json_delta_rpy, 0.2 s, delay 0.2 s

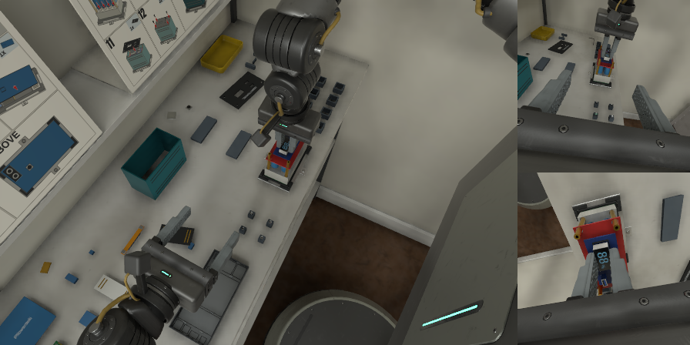R 426 -207 954, 1 -10 -99, 99 13 0, 17. L 420 60 1037, 9 -97 -20, -100 -10 0, 82. Base. Camera 239 205 1585, 27 -43 -86, -83 -56 2

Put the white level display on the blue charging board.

{"right": {"position": {"x": 0.6, "y": 0.2, "z": -1.9}, "grip": 0.08}}
